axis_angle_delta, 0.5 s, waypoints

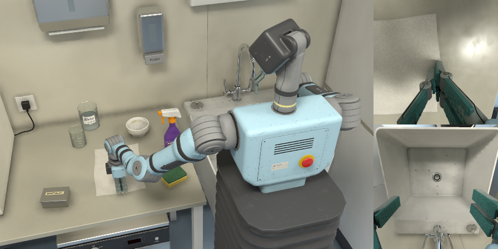R 553 -212 1126, 0 0 -100, 0 100 0, 120. L 385 471 870, 0 0 -100, -100 5 0, 0. Camera -833 472 2077, 78 -18 -60, -24 -97 -2

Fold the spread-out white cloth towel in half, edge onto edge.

right position: 0.0 0.0 0.0
left position: -0.4 0.3 0.1; rotation: 0.21 -0.46 0.86 0.4; gripper: 3.0
